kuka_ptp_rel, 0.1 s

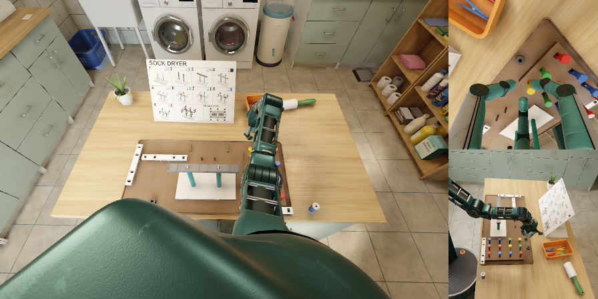R joints -31 42 60 16 -66 156, 561 321 990, -2 -1 -100, -59 -80 2, 31, tips 0 -24 152, 21 12 152, -20 12 151. Torso joints 801. Base. Head 43 57. Camera 82 48 1683, 40 38 -84, 69 -73 0

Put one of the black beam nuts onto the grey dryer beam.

PTP_REL {A1 0.22, A2 1.97, A3 -4.98, A4 -0.45, A5 3.21, A6 0.42}
GRIP(34.2)
